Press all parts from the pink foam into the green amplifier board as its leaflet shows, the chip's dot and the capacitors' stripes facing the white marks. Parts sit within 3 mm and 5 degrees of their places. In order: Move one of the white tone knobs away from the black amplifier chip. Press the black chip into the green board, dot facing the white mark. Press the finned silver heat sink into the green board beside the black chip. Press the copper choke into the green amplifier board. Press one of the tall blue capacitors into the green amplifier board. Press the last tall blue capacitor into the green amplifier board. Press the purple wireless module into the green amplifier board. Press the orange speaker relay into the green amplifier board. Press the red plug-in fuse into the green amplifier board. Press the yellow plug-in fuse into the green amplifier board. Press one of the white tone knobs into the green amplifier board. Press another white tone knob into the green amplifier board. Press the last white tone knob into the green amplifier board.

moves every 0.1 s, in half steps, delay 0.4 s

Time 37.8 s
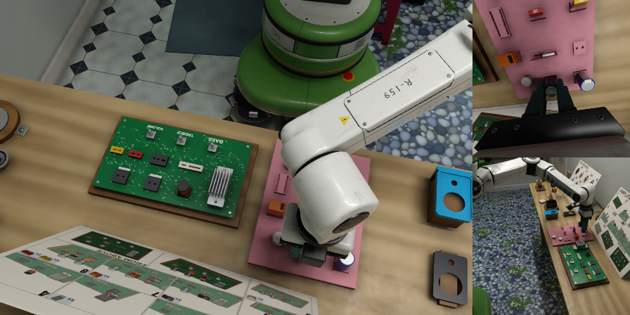C562 R528670297500600500597500475024e588582351

R456454520500452500500
R438462526500434500500
R429474534500420500500
R422486536500414500500
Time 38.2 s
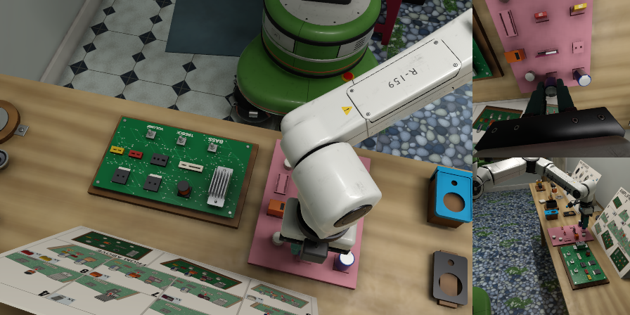C562 R526663298500600500598500481024e588577351

R422494536502412501500
R423498534502410501500
R423500534502410501500
R420500534500412500500
